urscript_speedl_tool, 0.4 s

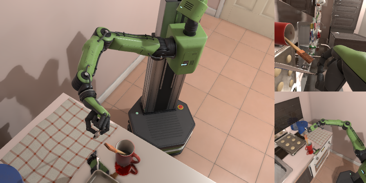R -81 885 527, -17 46 -87, 93 -21 -30, 0, tips 17 37 106, 23 49 106, 6 45 63, -10 44 55. Camera 2000, 6 76 65, 100 -9 0

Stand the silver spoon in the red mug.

speedl(in_tool([0.003, 0.161, -0.042, 0.07, -0.33, -0.07]), a=5)
rq_move(254)
set_thumb([0.001, 0.007, -0.001])
set_index([0.001, -0.006, -0.002])
set_middle([0.000, 0.000, 0.000])
set_ring([0.000, 0.000, 0.000])
